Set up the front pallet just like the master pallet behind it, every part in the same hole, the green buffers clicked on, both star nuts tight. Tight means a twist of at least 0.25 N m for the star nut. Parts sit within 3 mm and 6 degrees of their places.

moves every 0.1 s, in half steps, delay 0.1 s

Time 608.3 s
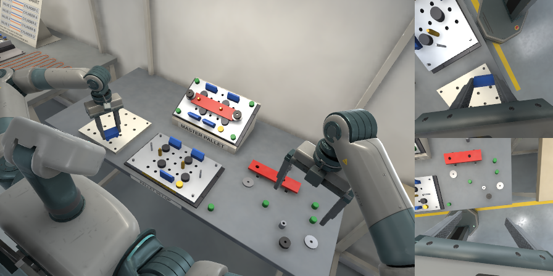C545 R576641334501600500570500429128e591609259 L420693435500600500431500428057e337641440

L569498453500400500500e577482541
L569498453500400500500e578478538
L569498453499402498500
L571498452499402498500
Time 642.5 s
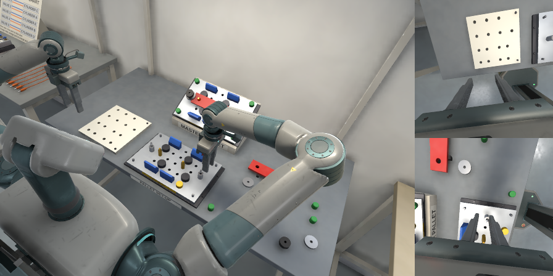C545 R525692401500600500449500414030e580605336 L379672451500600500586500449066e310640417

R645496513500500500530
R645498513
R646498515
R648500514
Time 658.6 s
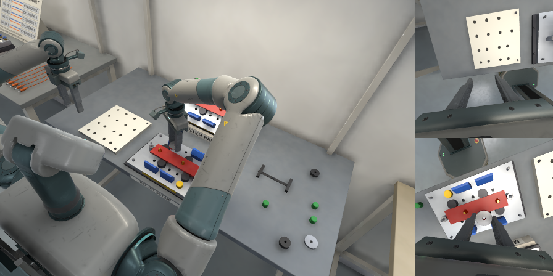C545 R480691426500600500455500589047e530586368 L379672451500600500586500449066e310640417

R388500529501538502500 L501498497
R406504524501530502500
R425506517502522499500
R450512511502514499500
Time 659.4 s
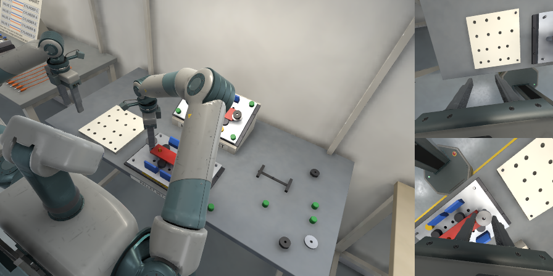C545 R460695432500600500476500597047e512589375 L380672451500600500586500449066e310640418

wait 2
R499498498
R499500498
R497504499
R499508498
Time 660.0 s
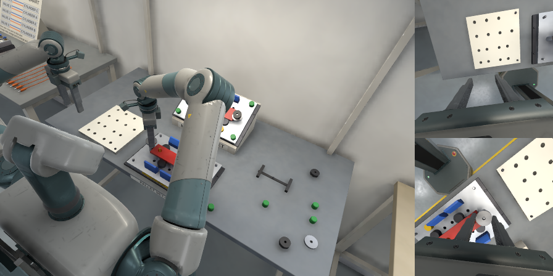C545 R460695432500600500475500597047e512589376 L379672451500600500586500449066e310640417

R499510498
R501512497
R501512497
R501512497
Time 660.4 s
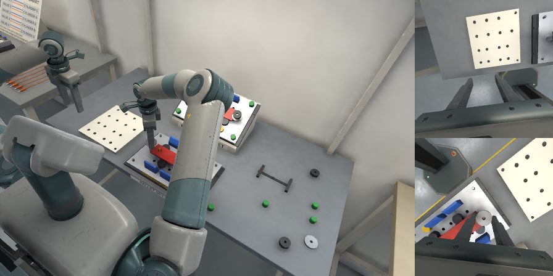C545 R459697432500600500475500597047e511590376 L379672451500600500586500449066e310640417

R501512497e512522512
R501512497e517528514
R501512497
R501512497
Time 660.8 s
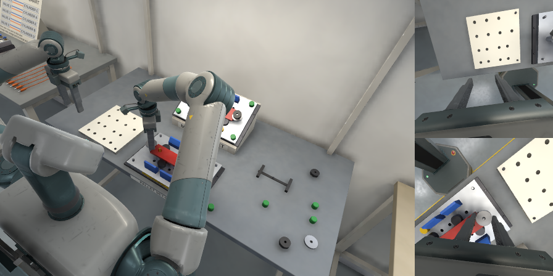C545 R459699432500600500475500597047e512592378 L379672451500600500586500449066e310640417

R500510496
R500512496
R500510496
hold
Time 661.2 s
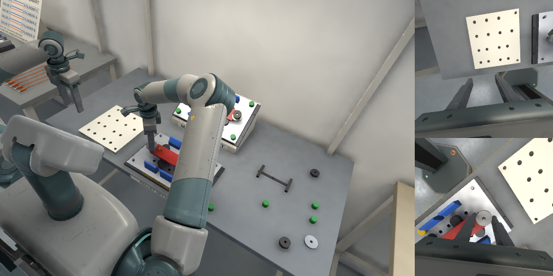C545 R459702432500600500475500597047e513594379 L379672451500600500586500449066e310640417

hold
R501500497499500503510
R501498497
hold
R500494496500500500500
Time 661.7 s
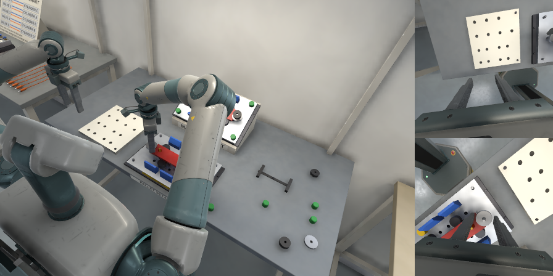C545 R460702432499600500475500597057e514595379 L379672451500600500586500449066e310640417

hold
hold
hold
hold
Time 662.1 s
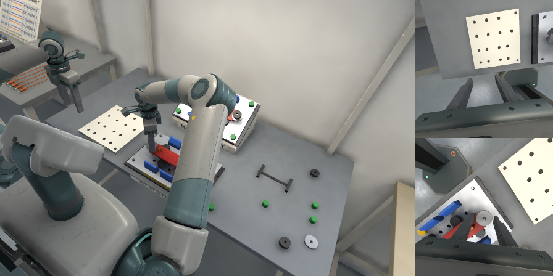C545 R459702432500600500475500597057e514595379 L379672451500600500586500449066e310640417

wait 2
R501478497
R505460496
R524450494
R550456489500498500500
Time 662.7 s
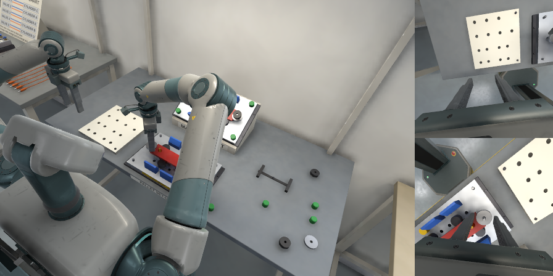C545 R460699432500600500475500597057e514593378 L379672451500600500586500449066e310640417

R587468484500496500500
R616480480500494500500
R634490477500492500500
R639496474500492500507
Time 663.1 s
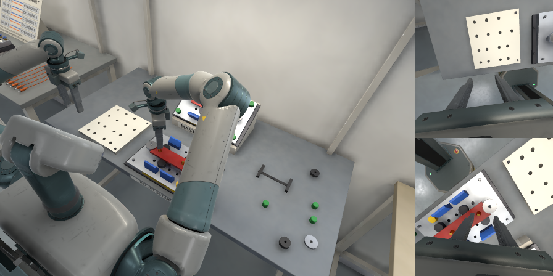C545 R473693430500600500473500596057e528589371 L380672451500600500586500449066e310640417

R641498473500490500500
R641498473500490500500
R642498475499490498500
R642498475499490498500
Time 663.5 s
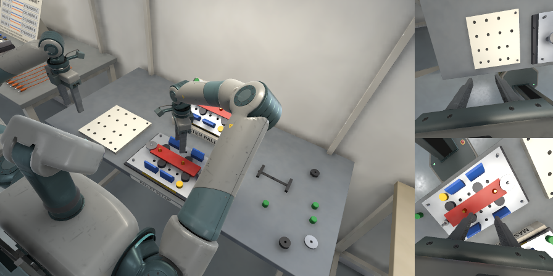C545 R496693426499600500468500595064e545590362 L379672451500600500586500449066e310640417

R644500475499488498500
R643500473500488500500
R642498471500488500500
R641498467500488500500
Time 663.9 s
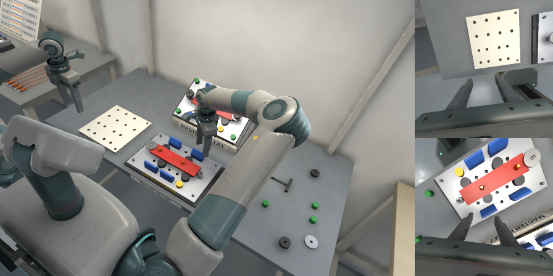C545 R517693423500600500463500593064e557592355 L379672451500600500586500449066e310640417

R640498461499486498500e572520434
R637500454499486498500e571522428
R632500443501486497500e580538419
R628500433502486499500e583542409
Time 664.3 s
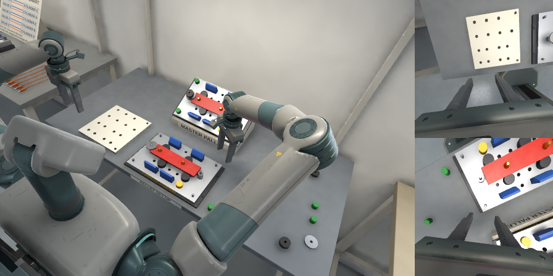C545 R539693418499600500456500590064e570596343 L380672451500600500586500449066e310640417

R621500423500486500500
R618498416500486500500
R610498406499488498500e567544392
R602498399499488498500e563548385
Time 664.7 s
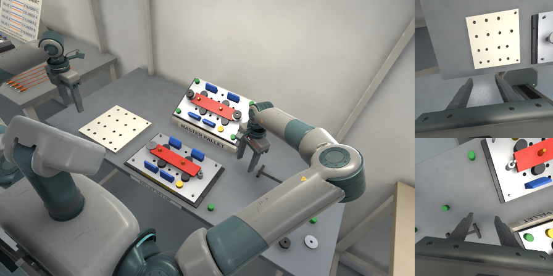C545 R562693405499600500448499585064e586603323 L380672451500600500586500449066e310640417

R597500392499488498500e556544382
R595500387500486500500e544536381
R592498386500488500500e536534377
R590498387500488500500e534552378
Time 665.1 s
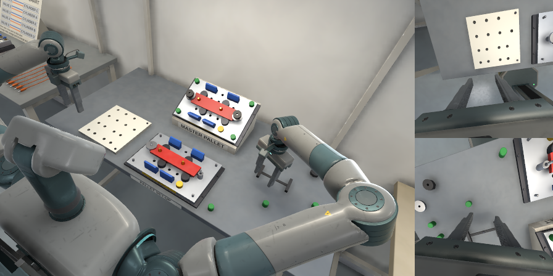C545 R576693390500600501443499582064e593608307 L380672451500600500586500449066e310640417

R590500387497488499500e529558381
R590502387497488499500e521556382
R590504387497490499500e512550388
R590508387500490500500e505546391
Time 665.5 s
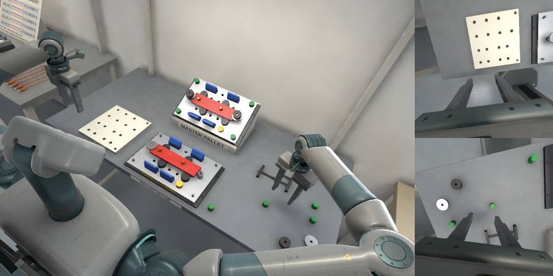C545 R593693369500600501436499577064e598619282 L380672451500600500586500449066e310640417

R588516387500490500500
R587528390500492500500
R579542400499492498500e496564417
R569554413e496564430
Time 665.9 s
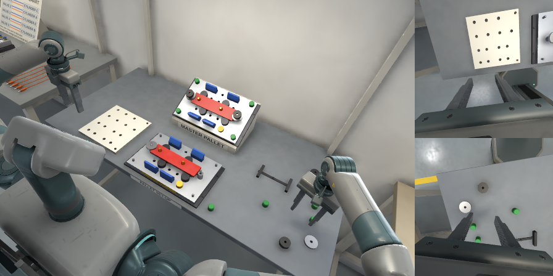C545 R607696351499600501432499574064e598628264 L380672451500600500586500449066e310640417

R550564435497496499500e496552451
R533566455e498532475
R517556475
R506542489499498498500
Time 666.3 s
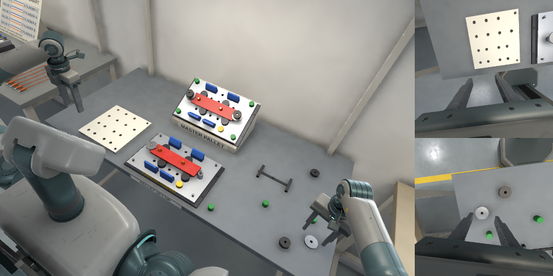C545 R615707341499600500431499572064e597635258 L380672451500600500586500449066e310640417

R500522496
hold
R499502498
hold
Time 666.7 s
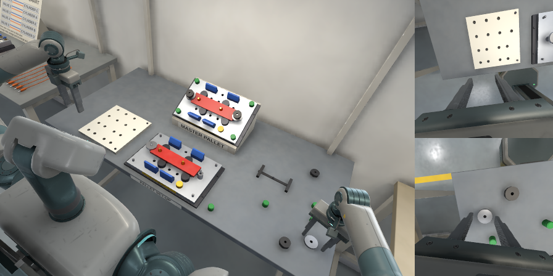C545 R616711340500600500430500572064e597636258 L380672451500600500586500449066e310640417

hold
hold
hold
R497498499
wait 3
R496500502
R494504502
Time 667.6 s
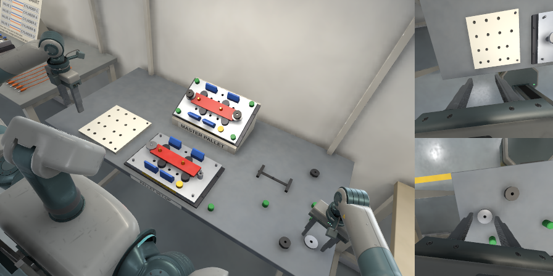C545 R616711341500600500430500572064e597636258 L380672451500600500586500449066e310640417

R494512502
R496516502
R497518499
R497516499
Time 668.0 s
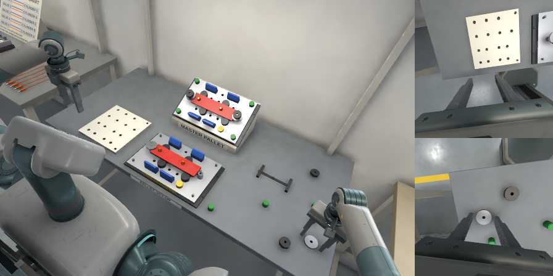C545 R615713341500600500430500572064e598636258 L380672451500600500586500449066e310640417

R499512498
R499506498
hold
R499498498500500500460
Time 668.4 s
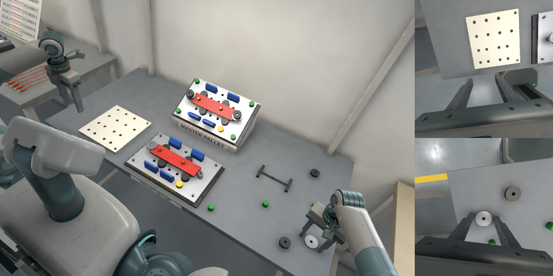C545 R615715341500600500430500572064e598636259 L380672451500600500586500449066e310640417

R497498499500500500460
R497498499500500500460
R499498498502500499490
R499498498502500499490
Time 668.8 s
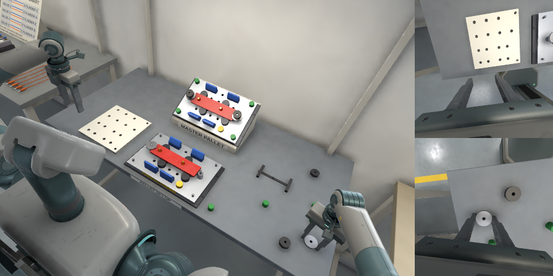C545 R615715341500600500430500572046e598636259 L380672451500600500586500449066e310640417

R499498498500500500490
hold
hold
hold
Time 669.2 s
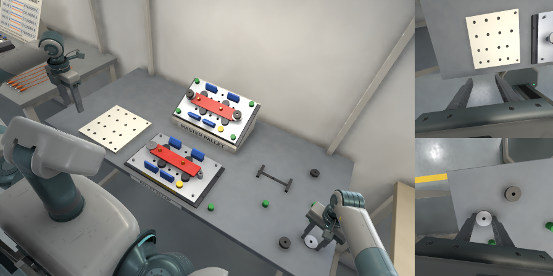C545 R615715341500600500430500572046e598636259 L380672451500600500586500449066e310640417

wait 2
R497478499
R493456503
R477424512
R458404523
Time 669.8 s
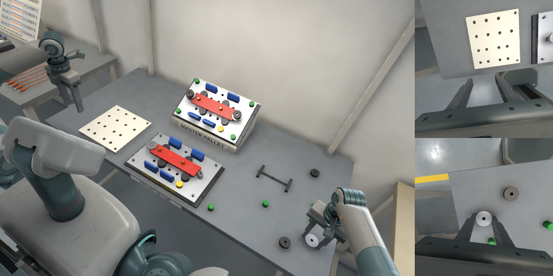C545 R614710342500600500430500572046e598635258 L380672451500600500586500449066e310640417

R430402539e502458530
R409414551e504452544
R391434560e505448561
R383450566501500502500e504450570
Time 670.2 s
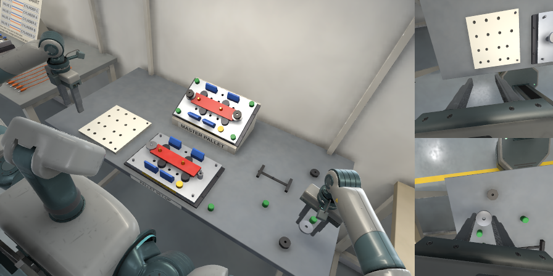C545 R604697348501600500430500572046e598631262 L380672451500600500586500449066e310640417

R375466568e503450577
R374476570e501452587
R372484571e498452597
R372490571e493454605
